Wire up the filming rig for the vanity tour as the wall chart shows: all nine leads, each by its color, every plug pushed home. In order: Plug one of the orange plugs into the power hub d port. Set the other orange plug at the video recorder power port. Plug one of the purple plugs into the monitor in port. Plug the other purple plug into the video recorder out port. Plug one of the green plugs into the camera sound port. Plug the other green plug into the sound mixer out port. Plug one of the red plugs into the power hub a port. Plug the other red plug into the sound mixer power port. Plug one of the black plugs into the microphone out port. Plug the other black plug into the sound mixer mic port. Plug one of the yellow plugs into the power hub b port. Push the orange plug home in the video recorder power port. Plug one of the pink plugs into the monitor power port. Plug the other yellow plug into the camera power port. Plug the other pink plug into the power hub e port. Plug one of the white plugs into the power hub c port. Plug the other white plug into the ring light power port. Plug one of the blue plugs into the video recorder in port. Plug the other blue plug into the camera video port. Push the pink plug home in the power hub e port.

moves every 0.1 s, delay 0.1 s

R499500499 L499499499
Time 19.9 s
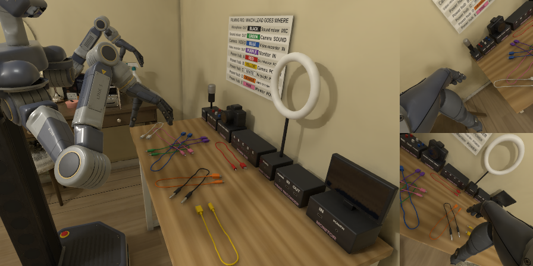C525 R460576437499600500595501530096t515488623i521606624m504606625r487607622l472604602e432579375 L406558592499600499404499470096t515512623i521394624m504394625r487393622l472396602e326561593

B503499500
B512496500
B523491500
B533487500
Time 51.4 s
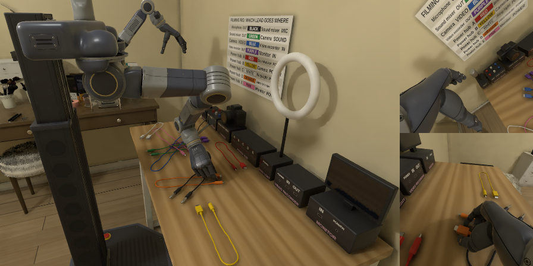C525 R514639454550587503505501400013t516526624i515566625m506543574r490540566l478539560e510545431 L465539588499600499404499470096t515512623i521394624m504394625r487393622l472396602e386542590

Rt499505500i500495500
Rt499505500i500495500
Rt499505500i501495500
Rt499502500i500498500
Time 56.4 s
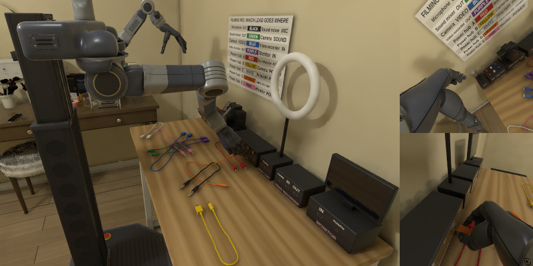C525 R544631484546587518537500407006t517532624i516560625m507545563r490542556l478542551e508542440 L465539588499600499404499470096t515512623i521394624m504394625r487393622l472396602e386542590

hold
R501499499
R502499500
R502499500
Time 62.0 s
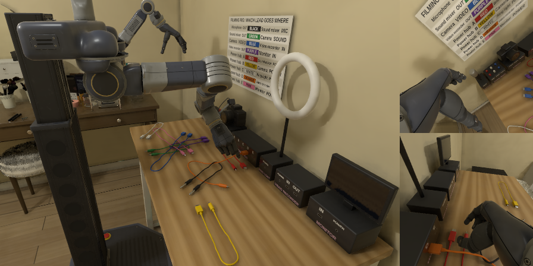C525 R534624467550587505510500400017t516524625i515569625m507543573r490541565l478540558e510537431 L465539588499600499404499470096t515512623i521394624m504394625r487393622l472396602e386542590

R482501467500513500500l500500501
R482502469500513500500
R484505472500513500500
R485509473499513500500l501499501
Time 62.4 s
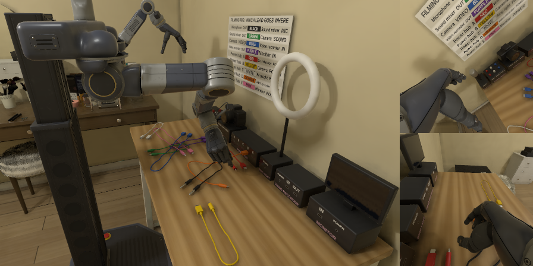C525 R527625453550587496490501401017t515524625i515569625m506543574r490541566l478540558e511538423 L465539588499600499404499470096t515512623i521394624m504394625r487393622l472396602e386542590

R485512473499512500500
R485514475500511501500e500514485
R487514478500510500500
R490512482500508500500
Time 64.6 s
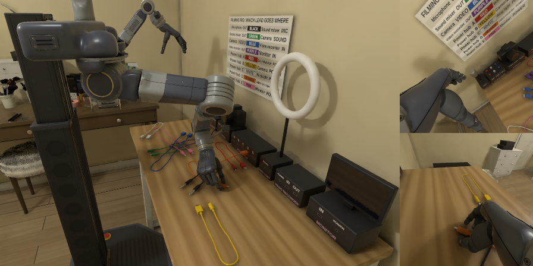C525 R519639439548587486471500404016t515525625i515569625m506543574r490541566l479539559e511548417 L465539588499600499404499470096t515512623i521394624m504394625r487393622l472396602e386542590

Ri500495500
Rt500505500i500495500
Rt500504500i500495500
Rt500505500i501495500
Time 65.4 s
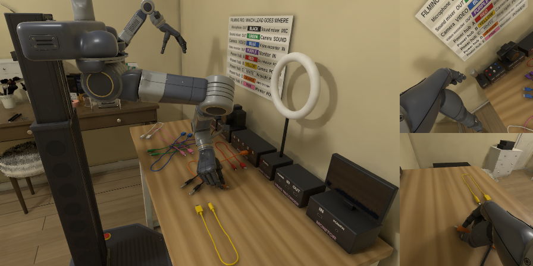C525 R519639439548587486471500404001t515535625i516559626m506543575r490541566l479539559e511548417 L465539588499600499404499470096t515512623i521394624m504394625r487393622l472396602e386542590

Rt503529486i505473486m501500497r500500497l500500497
Rt505539478i507464478
Rm500500497r500500497l501501497
Rt504536481i507466480m500500497r500500497l501501498
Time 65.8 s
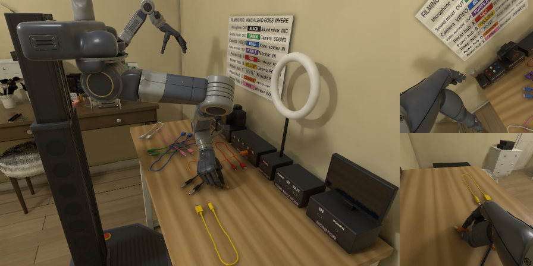C525 R519638439548587486471500404000t516539624i516556625m507543572r490540563l479539557e511548417 L465539588499600499404499470096t515512623i521394624m504394625r487393622l472396602e386542590

Rt503529485i506471484m500500497l501501498
Rt502524489i504476488m500500497r500500497l500500498
Rt501519492i503481491m500500497l500500498
Rt501514495i502486495r499501498l500501499
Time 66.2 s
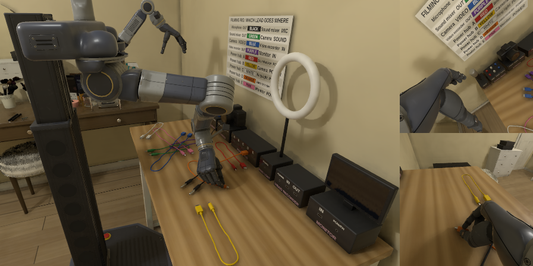C525 R519638439548587486471500404000t516539623i517556625m506544568r490540560l479540554e511548417 L465539588499600499404499470096t515512623i521394624m504394625r487393622l472396602e386542590

Rt500508498i498492497r499501500
Rt501500500i495498499m500500501r500501502l500500502
Rt501501499i499496498m500500503
R498503500t501503499m500500502r500500502
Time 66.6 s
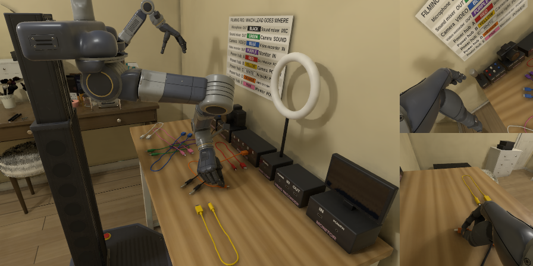C525 R519638439549586485471500404000t515542623i517554624m507544567r490541560l479541554e511548416 L465539588499600499404499470096t515512623i521394624m504394625r487393622l472396602e386542590

R499498500501499502500t501498500i500500499m500500502r500500502l500500502
R499492500501498505500t500489502i499508501m500500502l501499503
R500487498502496508500t500484502i498514502r500500502l500499504
R501486497503494510500t500485502i499514502m500500502r500500502
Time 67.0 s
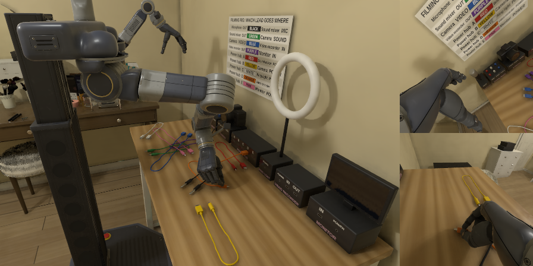C525 R519635439544589488474500404000t515536623i516558624m507543570r490541563l479540557e511544414 L465539588499600499404499470096t515512623i521394624m504394625r487393622l472396602e386542590

R501489497503493511500m500500502r500500502
R501492498503494511500t500496500i500503500m500500502
R501495499502495509500m500500502r500499501
R501498499501496506500m500500502r500499501
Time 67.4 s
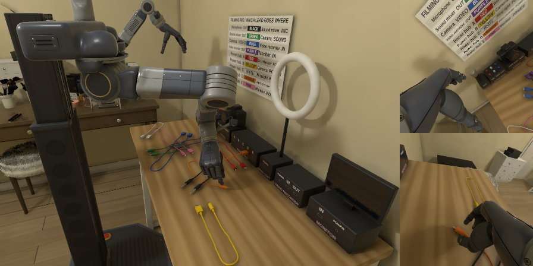C525 R519631439530595495483501401017t515525625i515569626m507543573r490541565l478539559e511539408 L465539588499600499404499470096t515512623i521394624m504394625r487393622l472396602e386542590

hold
R500500499500500501500r500500501
hold
hold
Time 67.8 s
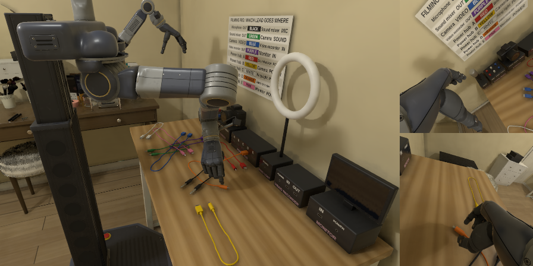C525 R519631439526597496485500401017t515524624i515569626m507543574r490540566l478539559e511539408 L465539588499600499404499470096t515512623i521394624m504394625r487393622l472396602e386542590

hold
Rt500496501i499505501
Rt500485502i499517502
Rt500473501i500528500
Rt500470498i500528497
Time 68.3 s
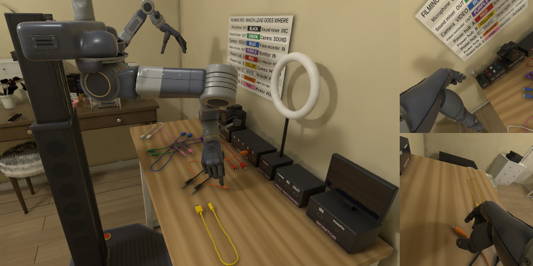C525 R519631439526597496485500401040t515510627i514586628m507543574r490540566l478539559e511539408 L465539588499600499404499470096t515512623i521394624m504394625r487393622l472396602e386542590

Rt500478496i501519496
hold
hold
hold
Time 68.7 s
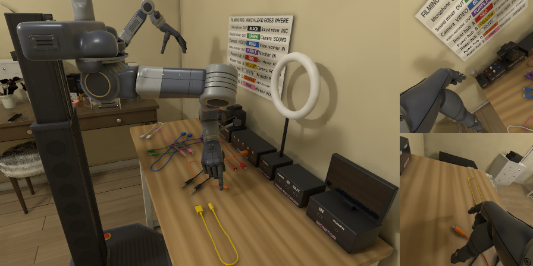C525 R519631439526597496485500401071t515488623i515605624m507543574r490540566l478539559e511539408 L465539588499600499404499470096t515512623i521394624m504394625r487393622l472396602e386542590

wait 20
Rt500502501i500498501
R499500499500501500500t500515502i500485502
R499501498500503500500t500517499i499483498
R500503498501504500500t500514497i500487496
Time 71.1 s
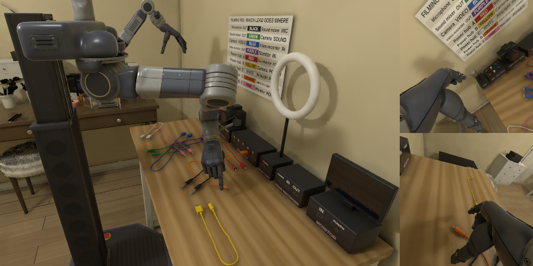C525 R519631439526597496484500401058t515496625i515596626m507543574r490540566l478539559e511540408 L465539588499600499404499470096t515512623i521394624m504394625r487393622l472396602e386542590

R500503498501505500500t500509492i500490487
R500503498500506500500t501511485i501489485
R500503498500506500500t501510486i501489488
R501503498500505500500t501511490i501490494
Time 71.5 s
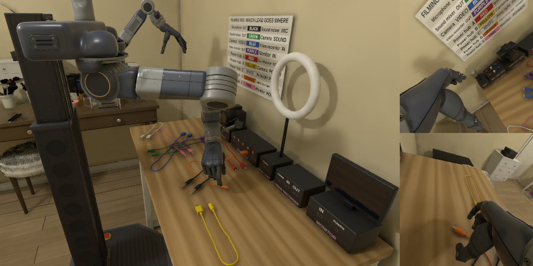C525 R520633438525597494476500403033t516513613i516578611m507543574r490540566l478539559e511541407 L465539588499600499404499470096t515512623i521394624m504394625r487393622l472396602e386542590

R501503497500505500500t501511496i501491499
R500503497500504500500t501506499i501495500
R499502498500503500500t500502500i500496500
hold
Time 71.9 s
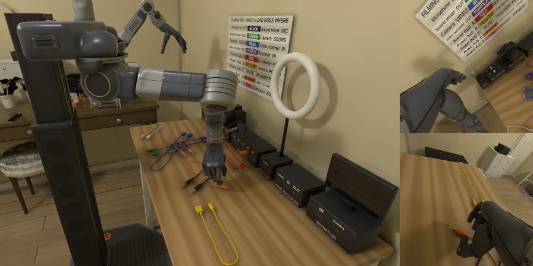C525 R520634438525597492469500405018t517524606i517569608m507543574r490540566l478539559e511543407 L465539588499600499404499470096t515512623i521394624m504394625r487393622l472396602e386542590

Rt500500499i500499500
Rt500502500
Rt500502499i500497499m500500499r500500499
R500500499t500503500i500500499m499500500r499500500
R500503498i500497499r500500499
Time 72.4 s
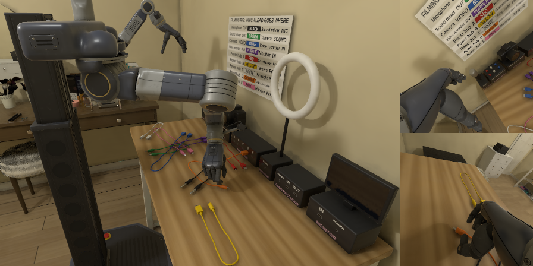C525 R520634438525597492469500405014t517525606i517566607m506543574r490540566l478539559e511543407 L465539588499600499404499470096t515512623i521394624m504394625r487393622l472396602e386542590

R500507498i500501501m500500501r500500501
R500510498i500501501
R499512499
R499513499
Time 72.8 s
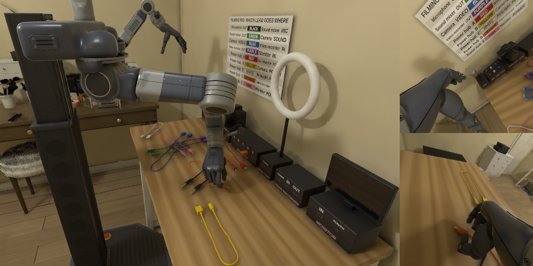C525 R520639437524597492469500405013t517527606i517567608m506543574r490540566l478539559e511546408 L465539588499600499404499470096t515512623i521394624m504394625r487393622l472396602e386542590

R500512498
R500510498
R500506499
hold
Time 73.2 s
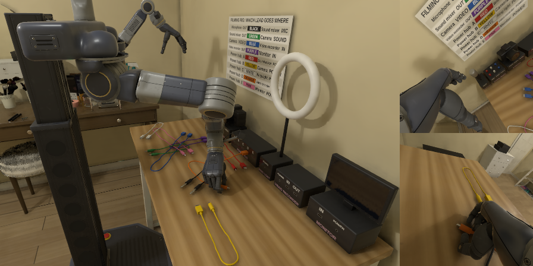C525 R520643437525597492469500405013t517527606i517567608m506543574r490540567l478539559e511548409 L465539588499600499404499470096t515512623i521394624m504394625r487393622l472396602e386542590

R499501499
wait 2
Rt501504501i500496500
Rt501505500i501495500
Ri501495500
